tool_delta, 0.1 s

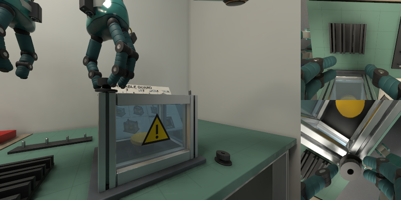R -83 -39 192, 0 100 0, 89 0 -46, 38, tips 0 -28 146, 12 27 147, -12 27 146. L -267 -63 191, 0 100 0, -42 0 91, 43, tips 0 31 145, 12 -30 146, -12 -30 146. Base. Head -17 0. Camera 173, 0 0 100, 100 0 0

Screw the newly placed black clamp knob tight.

R500500499500500448501t500500500i500500500m500500500 L500500499500500500501t500501500i500501500m500501500 B500500500 E501500
